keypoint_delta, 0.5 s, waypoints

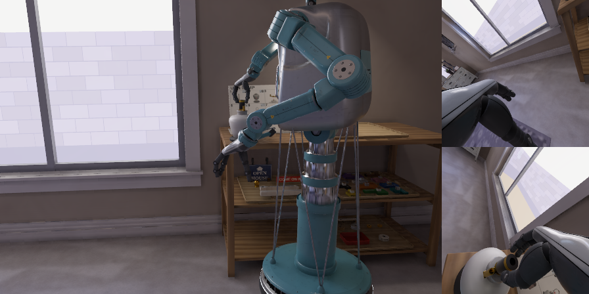R 103 152 1739, 1 100 0, -75 0 66, 40, tips 16 19 124, 24 74 125, 6 74 125. L 38 349 1111, 0 100 0, 84 0 -54, 96, tips 15 12 123, 21 -106 124, 4 -106 125. Base. Camera 1097, 0 22 98, 100 2 0

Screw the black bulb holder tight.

R502500499517500548480500450t500500500i500500500m500500500 L500501500 B500500500
